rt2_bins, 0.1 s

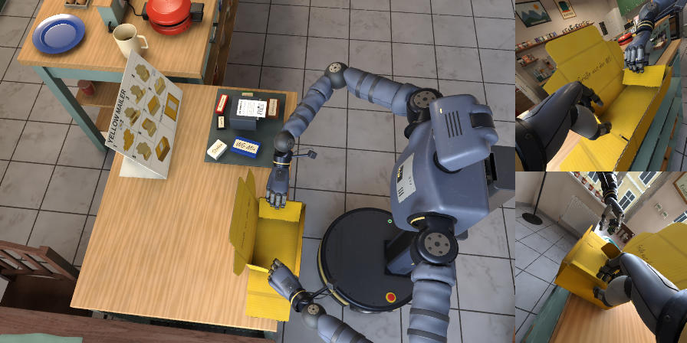R 488 18 934, 1 28 -96, 3 96 28, 18, tips 16 35 123, 21 67 125, 4 69 125, -12 67 122, -27 65 110. L 462 266 966, 18 -44 -88, -74 53 -42, 22, tips 15 -21 124, 15 -72 125, 6 -43 74, -10 -40 66, -21 -40 59. Base. Camera 472 550 2304, 8 -42 -90, -99 -13 -3

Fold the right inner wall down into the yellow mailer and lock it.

0 128 128 128 128 128 128 216 128 128 128 128 128 128 128 128 128 128 128 128 128 128 128 128 127 129 116 141 140 195 128 128 128 128 128 128 128 128 128 128 128 128 128 128 128 128 128 128
